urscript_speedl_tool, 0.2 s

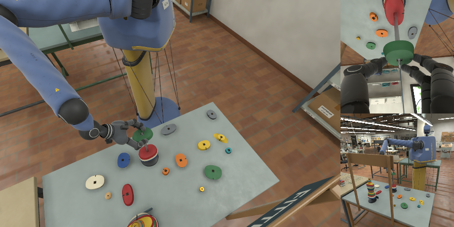R -148 737 390, 60 74 31, -35 -11 93, 49, tips 0 -37 176, 15 48 179, -15 21 175. Base. Camera 1076, -1 82 57, 100 1 0

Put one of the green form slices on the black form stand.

speedl(in_tool([0.077, -0.016, 0.083, 0.00, 0.00, 0.00]), a=5)
rq_move(198)
set_thumb([0.000, 0.000, 0.000])
set_index([0.000, 0.000, 0.000])
set_middle([0.000, 0.000, 0.000])
set_base([0.000, 0.000, 0.00])
